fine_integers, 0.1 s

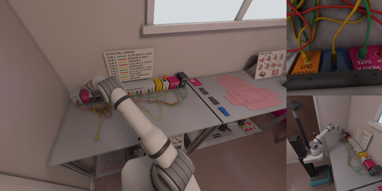R 730 373 49, 37 1 -93, -1 100 0, 11. Base. Camera 4 132 727, 70 -16 -70, -22 -97 0
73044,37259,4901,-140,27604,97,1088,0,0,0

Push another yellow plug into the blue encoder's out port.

72950,37201,4965,-157,27624,-8,2788,-10,0,0
